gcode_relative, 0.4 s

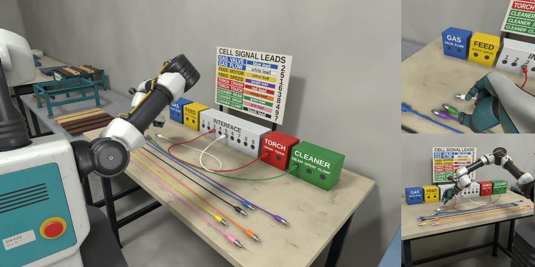R 533 -499 92, 49 9 -86, 18 -98 0, 13, tips 15 27 125, 15 67 125, 7 44 74, -10 40 66, -21 39 59. Base. Camera -571 -69 587, 76 -49 -42, -54 -84 1

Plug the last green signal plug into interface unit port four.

G91 G1 X13.5 Y-5.7 Z-18.0 A0.1 B0.1 C-3.0 S11.2
M100 (thumb) 0.9 3.9 -0.5
M100 (index) 0.9 -3.4 -0.4
